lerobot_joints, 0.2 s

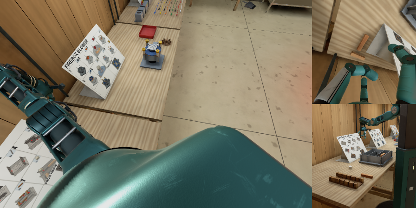R joints -12 65 38 -23 -93 -116, 658 119 187, -15 22 -96, -55 79 26, 97, tips 0 24 115, 64 37 152, -63 37 152. Torso joints 738. Base. Camera 80 -46 757, 38 -35 -86, -67 -74 0
{"j1.pos": -12.3, "j2.pos": 65.3, "j3.pos": 38.1, "j4.pos": -22.8, "j5.pos": -93.2, "j6.pos": -115.8, "grip.pos": 66, "thumb_x.pos": 0.0, "thumb_y.pos": 23.7, "thumb_z.pos": 115.3, "index_x.pos": 63.8, "index_y.pos": 36.8, "index_z.pos": 152.2, "middle_x.pos": -63.3, "middle_y.pos": 36.5, "middle_z.pos": 152.3, "t1.pos": 737.8, "forward.pos": 0.0, "left.pos": 0.0, "turn_left.pos": 0.0}

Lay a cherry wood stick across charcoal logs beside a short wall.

{"j1.pos": -12.3, "j2.pos": 65.6, "j3.pos": 38.5, "j4.pos": -22.8, "j5.pos": -93.8, "j6.pos": -116.1, "grip.pos": 65, "thumb_x.pos": 0.0, "thumb_y.pos": 23.7, "thumb_z.pos": 113.3, "index_x.pos": 63.4, "index_y.pos": 36.8, "index_z.pos": 152.2, "middle_x.pos": -63.5, "middle_y.pos": 36.2, "middle_z.pos": 152.2, "t1.pos": 712.7, "forward.pos": 0.0, "left.pos": 0.0, "turn_left.pos": 0.0}
